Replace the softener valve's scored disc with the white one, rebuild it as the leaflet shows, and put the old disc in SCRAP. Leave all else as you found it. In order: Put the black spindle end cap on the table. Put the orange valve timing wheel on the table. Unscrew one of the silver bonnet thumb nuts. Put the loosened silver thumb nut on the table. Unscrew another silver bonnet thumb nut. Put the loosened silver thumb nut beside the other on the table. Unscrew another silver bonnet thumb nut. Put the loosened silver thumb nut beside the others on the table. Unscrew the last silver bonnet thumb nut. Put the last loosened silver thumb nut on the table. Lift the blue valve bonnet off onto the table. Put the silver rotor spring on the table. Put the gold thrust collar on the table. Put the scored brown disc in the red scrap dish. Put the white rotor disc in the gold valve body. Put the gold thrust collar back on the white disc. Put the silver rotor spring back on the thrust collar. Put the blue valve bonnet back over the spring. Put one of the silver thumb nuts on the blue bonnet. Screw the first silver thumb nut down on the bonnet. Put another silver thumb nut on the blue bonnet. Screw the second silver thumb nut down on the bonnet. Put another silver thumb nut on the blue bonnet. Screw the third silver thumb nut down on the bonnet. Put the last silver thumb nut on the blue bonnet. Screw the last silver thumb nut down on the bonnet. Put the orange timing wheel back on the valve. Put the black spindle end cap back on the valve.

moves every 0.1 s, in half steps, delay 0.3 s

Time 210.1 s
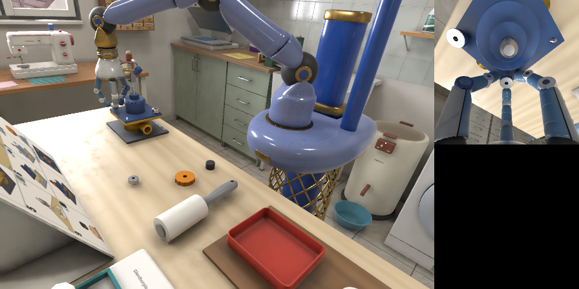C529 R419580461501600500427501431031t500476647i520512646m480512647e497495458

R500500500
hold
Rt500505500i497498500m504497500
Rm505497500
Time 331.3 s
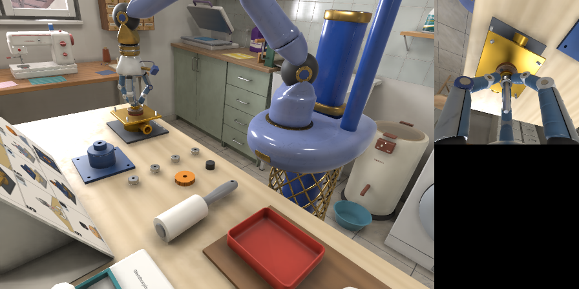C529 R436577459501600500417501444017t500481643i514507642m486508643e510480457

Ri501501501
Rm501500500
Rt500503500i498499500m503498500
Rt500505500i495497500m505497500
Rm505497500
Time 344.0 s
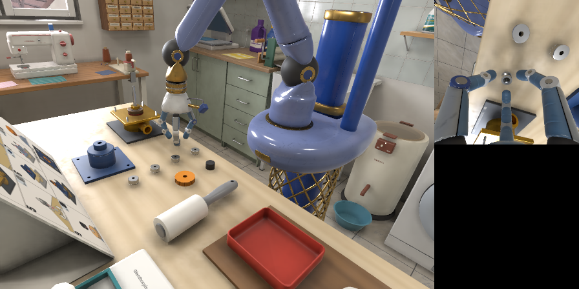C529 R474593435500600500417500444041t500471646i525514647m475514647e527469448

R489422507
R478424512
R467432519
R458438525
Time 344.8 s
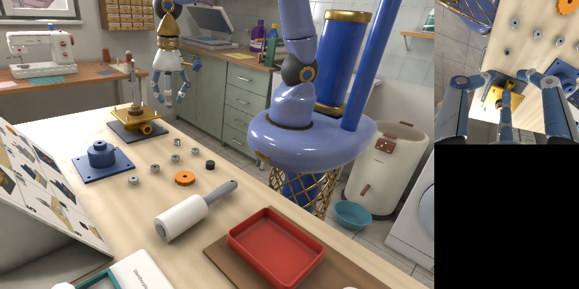C529 R466564440500600500417500444042t500471646i525514647m475514647e537464452

R430488543
R428496542
R430500543
R434506541
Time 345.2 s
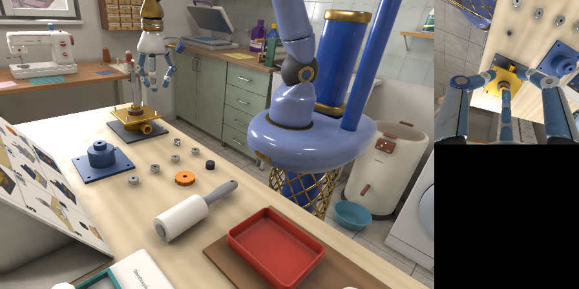C529 R453557448501600500417501444042t500471646i525514647m475514647e528468454

R450530530501500503500
R469554519
R487562509
R498558503
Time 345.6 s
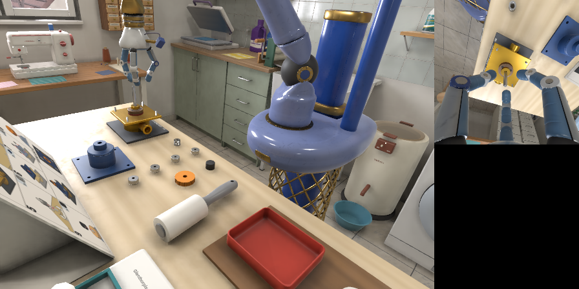C529 R438559458501600500417501444042t500471646i525514647m475514647e516475456

R500546500
R501538498
R498524499
R500514500
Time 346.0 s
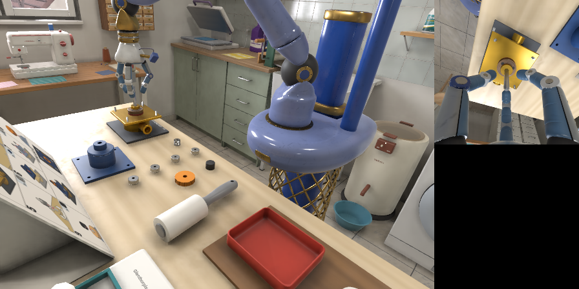C529 R436570459501600500417501444042t500471646i525514647m475514647e512479457

R500506500
hold
hold
hold
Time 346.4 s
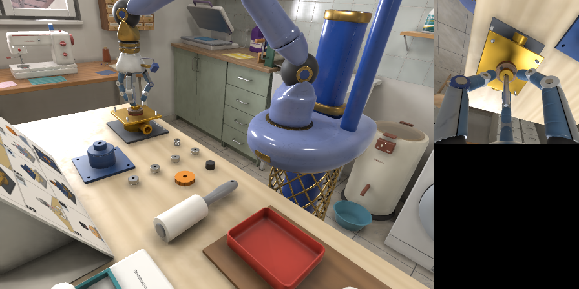C529 R436575459500600500417500444042t500471646i525514647m475514647e511480457

hold
R500502500
R500506500
R500512500
R500516500
R500516500
R500514500
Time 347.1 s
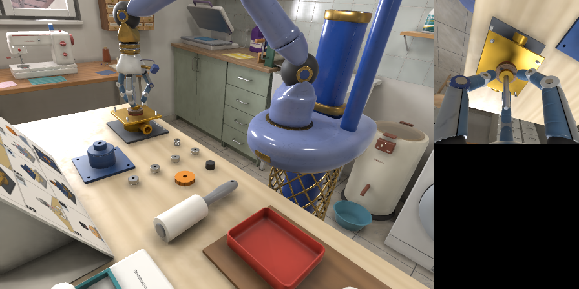C529 R436577459500600500417500444042t500471646i525514647m475514647e510480456

R500512500
R502508501
hold
hold
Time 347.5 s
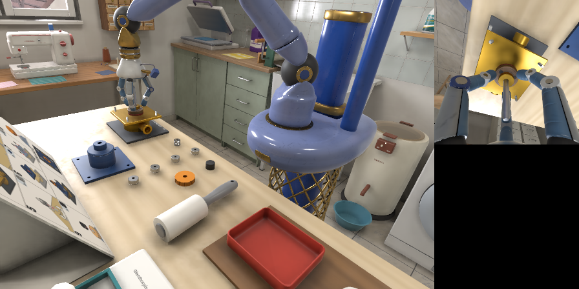C529 R436580459500600500417500444042t500471646i525514647m475514647e509481456

R500500500
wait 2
Rt500502500i497499500m503499500
Rt500505500i495498500m505498500
hold
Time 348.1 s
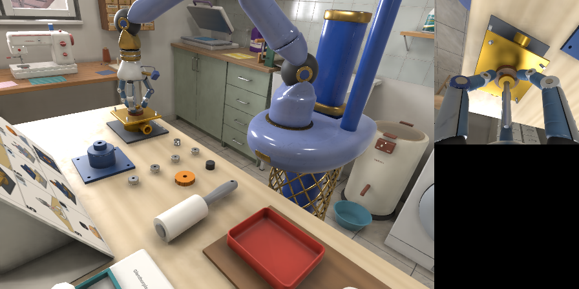C529 R436580459500600500417500444042t500471646i525514647m475514647e509481457

Rt500505500i495497500m505497500
Rt500505500i495497499m501500499
Ri499499499m500500499
Rt500501499i496498498m504498498
Rt500504498i492495497m509495497
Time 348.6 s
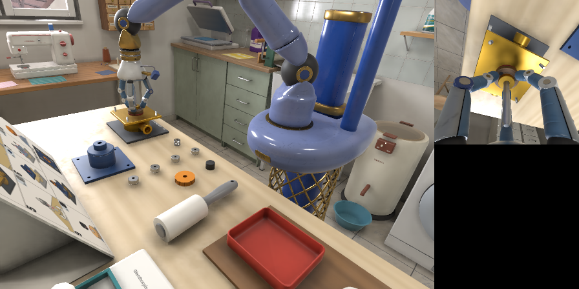C529 R436580459500600500417500444034t500477646i522513647m478513647e509481457

Rt500507497i488493495m513493496
hold
R500500500m512493495
R500496500
R500492500
R500488500t500508497
R500486500
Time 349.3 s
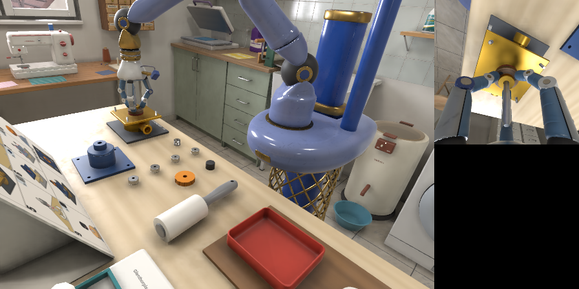C529 R436580459500600500417500444033t500477647i522512647m478513647e509481457

R500486500
R500486500
R500486500
R500486500
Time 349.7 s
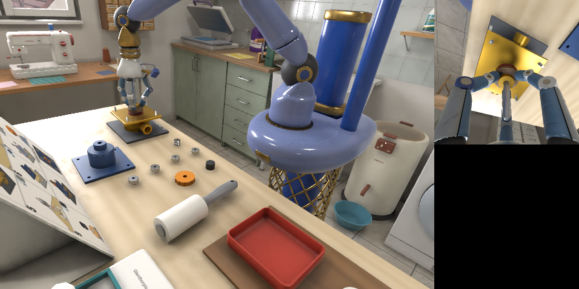C529 R436578459500600500417500444033t500477647i522512647m478512647e510480457

R500488500
R500488500
R500488500
R500488500
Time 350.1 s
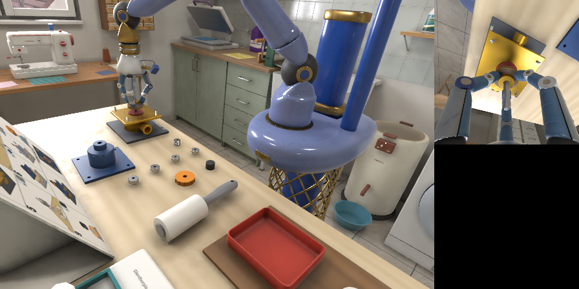C529 R436575459500600500417500444033t500477647i522512647m478512647e511480457

R500488500
R501486498
R501486498
R500486500
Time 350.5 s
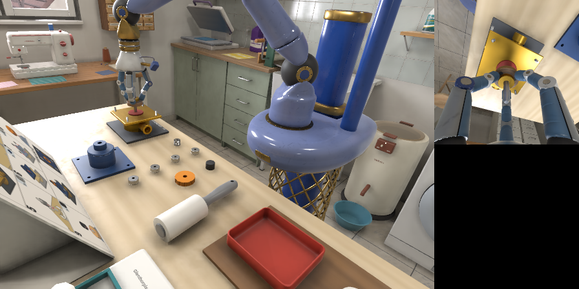C529 R436573459500600500417500444033t500477647i522512647m478512647e511479457

R499488502
R500488500
R500488500
R500488500
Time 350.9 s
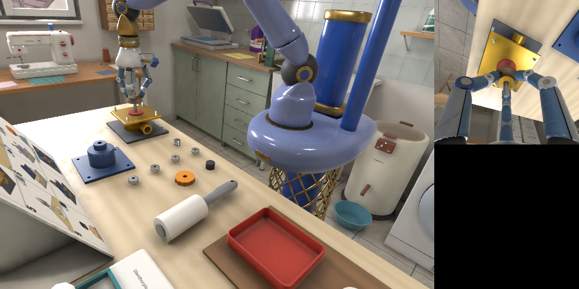C529 R436570459500600500417500444033t500477647i522512647m478512647e512478456

R500488500
R500488500
R500486500
R500486500
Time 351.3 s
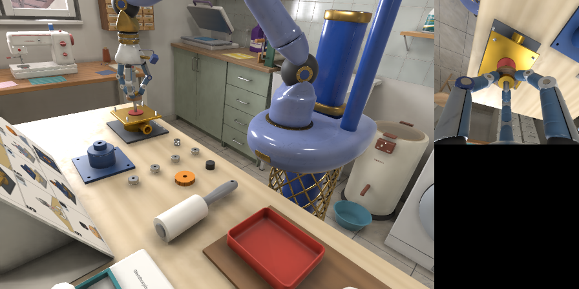C529 R436568459500600500417500444033t500477647i522512647m478512647e513478456

R500488500
R500488500
R500488500
R500486500
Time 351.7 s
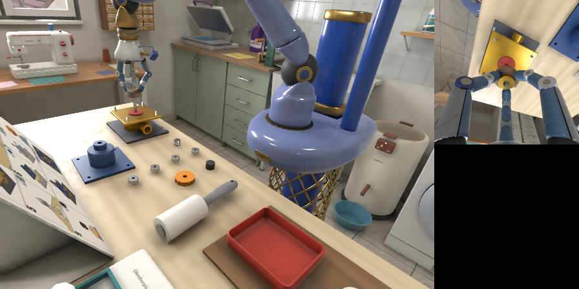C529 R436565459500600500417500444033t500477647i522512647m478512647e513477456

R500486500
R502488501
R502488501
R500488500
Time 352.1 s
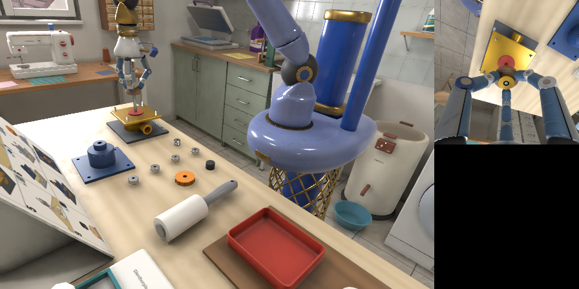C529 R436563459500600500417500444033t500477647i522512647m478512647e514477456

R500488500
R500488500
R500488500
R500490500
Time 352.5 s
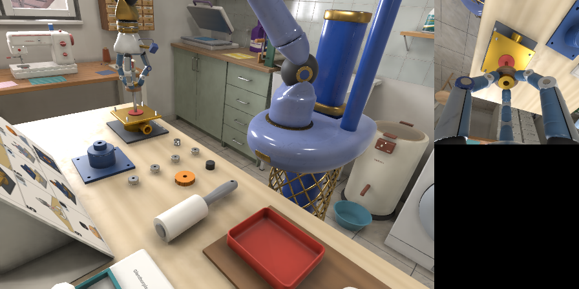C529 R436560459500600500417500444033t500477647i522512647m478512647e515476457

R500492500
hold
hold
hold
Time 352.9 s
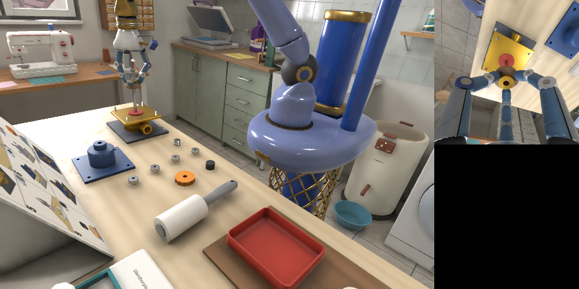C529 R436558459500600500417500444033t500477647i522512647m478512647e515476457

hold
R500502500
R500504500
R500504500
R500504500
R500504500
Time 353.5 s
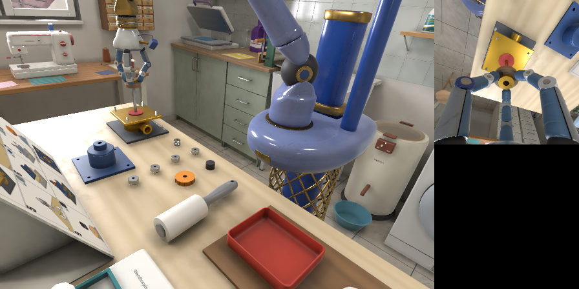C529 R436558459500600500417500444033t500477647i522512647m478512647e515476457

R502506501
R502508501
R500508500
R500508500
